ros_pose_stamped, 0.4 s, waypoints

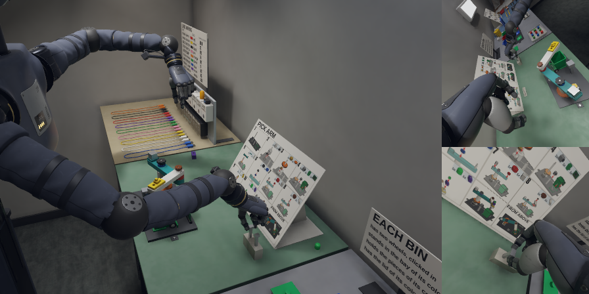R 676 -94 86, 0 0 -100, 98 20 0, 3, tips 15 33 124, 16 60 125, 6 44 71, -10 40 63, -20 39 56. L 498 340 342, 0 0 -100, -36 93 0, 23, tips 15 -21 124, 15 -74 126, 6 -43 74, -10 -41 66, -21 -39 59. Base. Camera 426 -872 788, 17 87 -47, 98 -18 1
right_pose: {position: {x: 0.6762, y: -0.0944, z: 0.0855}, orientation: {x: 0.634, y: 0.773, z: 0.000, w: 0.001}}
right_gripper: {position: 0.0035}
right_thumb: {thumb_x: 0.0151, thumb_y: 0.0332, thumb_z: 0.1239}
right_index: {index_x: 0.0156, index_y: 0.0596, index_z: 0.1252}
right_middle: {middle_x: 0.0065, middle_y: 0.0437, middle_z: 0.0708}
right_ring: {ring_x: -0.0097, ring_y: 0.0399, ring_z: 0.0626}
right_little: {little_x: -0.0205, little_y: 0.0389, little_z: 0.0562}
left_pose: {position: {x: 0.4975, y: 0.3400, z: 0.3417}, orientation: {x: 0.183, y: -0.983, z: 0.000, w: 0.002}}
left_gripper: {position: 0.0228}
left_thumb: {thumb_x: 0.0151, thumb_y: -0.0208, thumb_z: 0.1242}
left_index: {index_x: 0.0154, index_y: -0.0738, index_z: 0.1256}
left_middle: {middle_x: 0.0064, middle_y: -0.0433, middle_z: 0.0740}
left_ring: {ring_x: -0.0099, ring_y: -0.0406, ring_z: 0.0658}
left_little: {little_x: -0.0211, little_y: -0.0392, little_z: 0.0594}
base: {forward: 0.0000, left: 0.0000, turn_left: 0.000}

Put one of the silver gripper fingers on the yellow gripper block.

right_pose: {position: {x: 0.6765, y: -0.0932, z: 0.1011}, orientation: {x: 0.634, y: 0.773, z: 0.000, w: 0.001}}
right_gripper: {position: 0.0000}
right_thumb: {thumb_x: 0.0159, thumb_y: 0.0426, thumb_z: 0.1213}
right_index: {index_x: 0.0165, index_y: 0.0509, index_z: 0.1225}
right_middle: {middle_x: 0.0065, middle_y: 0.0438, middle_z: 0.0666}
right_ring: {ring_x: -0.0097, ring_y: 0.0401, ring_z: 0.0584}
right_little: {little_x: -0.0205, little_y: 0.0392, little_z: 0.0532}
left_pose: {position: {x: 0.4974, y: 0.3400, z: 0.3417}, orientation: {x: 0.183, y: -0.983, z: 0.000, w: 0.002}}
left_gripper: {position: 0.0230}
left_thumb: {thumb_x: 0.0153, thumb_y: -0.0208, thumb_z: 0.1246}
left_index: {index_x: 0.0154, index_y: -0.0737, index_z: 0.1256}
left_middle: {middle_x: 0.0064, middle_y: -0.0434, middle_z: 0.0741}
left_ring: {ring_x: -0.0100, ring_y: -0.0406, ring_z: 0.0656}
left_little: {little_x: -0.0216, little_y: -0.0388, little_z: 0.0594}
base: {forward: 0.0002, left: 0.0000, turn_left: 0.000}
